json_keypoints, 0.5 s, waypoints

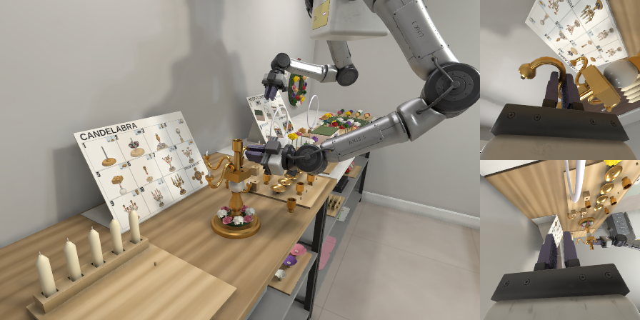R 222 -255 301, 28 49 -82, -86 50 0, 15. L 308 290 208, 87 -48 -9, 34 74 -58, 10. Base. Camera 333 1071 473, 1 -94 -34, -100 -2 2
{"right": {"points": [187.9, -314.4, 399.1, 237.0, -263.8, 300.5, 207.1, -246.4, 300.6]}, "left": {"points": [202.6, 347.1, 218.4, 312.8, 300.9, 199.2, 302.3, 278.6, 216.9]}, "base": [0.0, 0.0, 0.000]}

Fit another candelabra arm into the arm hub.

{"right": {"points": [187.7, -314.5, 398.9, 236.8, -263.9, 300.3, 206.9, -246.5, 300.4]}, "left": {"points": [204.9, 348.0, 217.3, 313.1, 297.6, 201.4, 306.0, 282.8, 213.3]}, "base": [0.0, 0.1, 0.000]}
